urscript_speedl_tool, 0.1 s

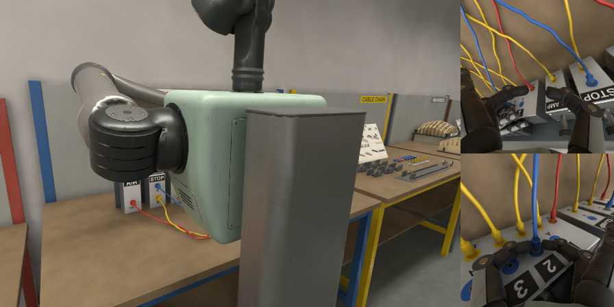R -60 431 1216, -56 81 -16, -67 -56 -49, 14, tips 0 -18 127, 23 103 128, 0 13 129, -23 104 128. L -171 372 1033, 8 95 29, -99 5 11, 25, tips 0 22 128, 23 -102 129, 0 -20 131, -23 -103 129. Base. Camera 527, 1 25 97, 100 -4 0

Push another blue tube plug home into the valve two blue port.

speedl(in_tool([0.032, 0.003, -0.094, 0.09, 0.01, 0.03]), a=5) # right
rq_move(198) # right
set_thumb([0.000, 0.011, -0.002]) # right
set_index([0.000, 0.000, 0.000]) # right
set_middle([0.000, 0.000, 0.000]) # right
set_ring([0.000, 0.000, 0.000]) # right
speedl(in_tool([-0.035, -0.128, 0.042, 0.21, 0.12, 0.76]), a=5) # left
rq_move(204) # left
set_thumb([0.000, 0.000, 0.000]) # left
set_index([0.000, 0.000, 0.000]) # left
set_middle([0.000, 0.000, 0.000]) # left
set_ring([0.000, 0.000, 0.000]) # left
set_base([0.000, 0.000, 0.00])
